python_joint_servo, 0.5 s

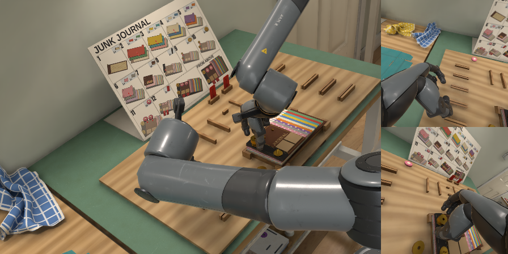R joints 124 11 -108 83 -80 81 -49, 451 111 874, 0 0 -100, 73 -68 0, 44, tips 17 16 124, 26 77 125, 6 77 124, -13 40 67. L joints 94 112 -109 103 -55 48 -149, 503 348 943, -12 -62 -78, -86 -33 39, 18, tips 17 -22 107, 26 -70 109, 6 -44 75, -13 -40 67. Torso joints 555. Base. Camera 58 865 1581, 49 -63 -61, -84 -52 -14
right.servo_j([2.161, 0.199, -1.891, 1.453, -1.404, 1.419, -0.852])
right.gripper.move(0.044)
right.move_thumb(0.017, 0.016, 0.124)
right.move_index(0.026, 0.077, 0.125)
right.move_middle(0.006, 0.077, 0.124)
right.move_ring(-0.013, 0.040, 0.067)
left.servo_j([1.632, 1.954, -1.897, 1.799, -0.961, 0.835, -2.598])
left.gripper.move(0.018)
left.move_thumb(0.017, -0.022, 0.107)
left.move_index(0.026, -0.070, 0.109)
left.move_middle(0.006, -0.044, 0.075)
left.move_ring(-0.013, -0.040, 0.067)
torso.move(0.555)
base.move(0.000, 0.000, 0.000)

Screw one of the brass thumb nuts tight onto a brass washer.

right.servo_j([2.163, 0.500, -1.899, 1.826, -1.799, 0.867, -1.475])
right.gripper.move(0.045)
right.move_thumb(0.017, 0.016, 0.123)
left.servo_j([1.632, 1.953, -1.897, 1.799, -0.964, 0.835, -2.596])
left.gripper.move(0.019)
left.move_thumb(0.018, -0.022, 0.107)
left.move_middle(0.006, -0.044, 0.074)
